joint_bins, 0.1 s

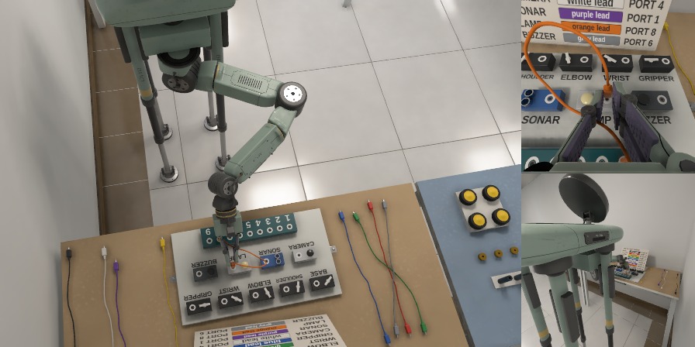R joints -68 86 93 122 134 62 -63, 810 33 90, 73 -6 -68, -5 -100 3, 13. Torso joints 611. Base. Camera 1141 -40 1533, -37 15 -92, 24 97 6

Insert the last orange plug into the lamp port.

128 126 130 127 130 128 127 0 128 128 128 128
